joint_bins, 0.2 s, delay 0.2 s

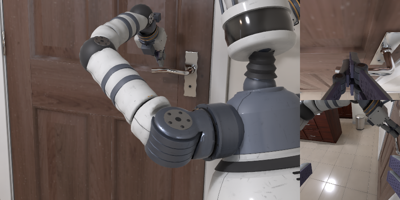R joints 152 71 103 120 133 64 8, 316 -124 1165, 39 78 -50, 86 -49 -10, 120. L joints 136 19 85 69 106 53 8, 599 -22 1060, 53 -53 -66, -71 -71 0, 0. Torso joints 394. Camera -806 663 1376, 87 -40 -28, -42 -91 2

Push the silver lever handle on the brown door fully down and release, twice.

128 128 128 128 128 128 128 255 125 130 122 139 120 119 138 0 128
